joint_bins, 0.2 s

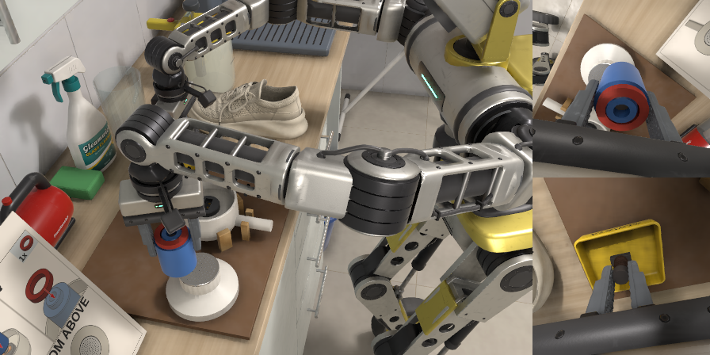R joints 96 27 -99 64 -82 87 -121, 565 -181 74, 0 0 -100, 38 93 0, 18. L joints 111 25 -108 57 -69 94 120, 570 203 180, 0 0 -100, 100 0 0, 55. Torso joints 395. Base. Camera 473 767 808, -6 -73 -68, -99 13 -5

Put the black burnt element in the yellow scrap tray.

125 128 127 128 127 125 128 17 128 128 128 128 128 128 128 95 128 128 128 128
